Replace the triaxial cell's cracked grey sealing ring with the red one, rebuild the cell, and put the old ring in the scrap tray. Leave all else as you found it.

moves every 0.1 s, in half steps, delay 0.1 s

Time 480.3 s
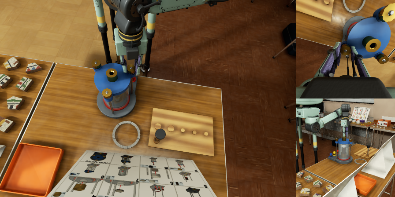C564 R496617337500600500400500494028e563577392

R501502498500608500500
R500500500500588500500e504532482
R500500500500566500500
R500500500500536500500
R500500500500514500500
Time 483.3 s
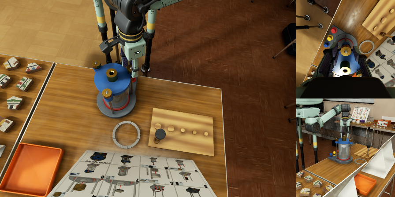C564 R496617336500600500552500415043e561568398

R500500500499386502500e501504498
R500500500499392502500e503504500
R500500500500412500500
R500500500500432500500e496494502
R500500500500462500500
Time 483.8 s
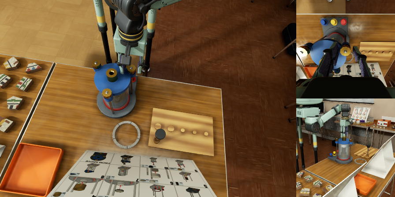C564 R496617337500600500600500492043e561568398

hold
hold
R500500500500500500478
hold
hold
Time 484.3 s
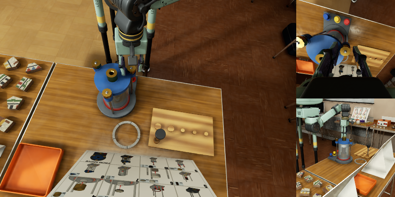C564 R496617337500600500600500509043e561568398

hold
hold
hold
hold
R500500500500500500490
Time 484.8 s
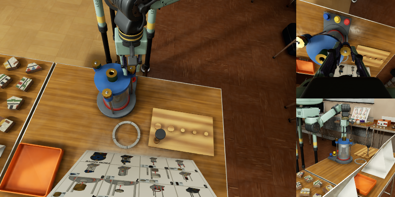C564 R496617337500600500600500509028e561568398

hold
hold
hold
hold
R500500500500520500500
R500500500500544500500
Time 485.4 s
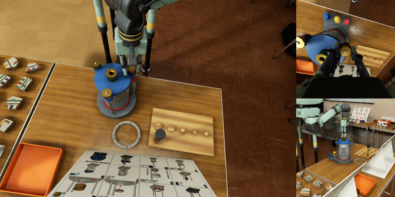C564 R496617337500600500600500509028e561568398

R500500500500570500500
R500500500500588500500
R500500500500596500500e506534479
R499500502500600500500e503520487
R499500502500598500500e498500499
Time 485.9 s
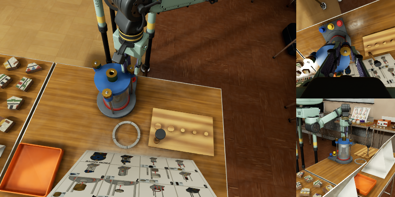C564 R496617336500600500586500448028e563576393

R499500502500596500500e500502497
R499500502500578500500e498492503
R499498502500560500500e499490504
R499498502500532500500
hold
